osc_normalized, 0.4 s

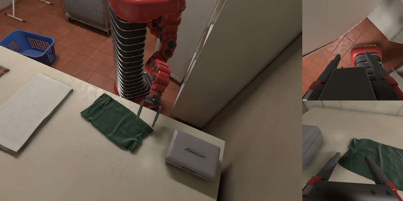R -260 -732 970, -55 -59 -59, -73 68 -1, 80. L 407 169 697, 0 0 -100, 0 -100 0, 80. Camera -451 -1032 1750, 29 45 -84, 92 -38 12

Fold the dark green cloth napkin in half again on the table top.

[-0.094, -0.039, -0.092, -0.011, 0.023, 0.144, 0.60, 0.000, 0.000, 0.000, 0.000, 0.000, 0.000, -1.00]
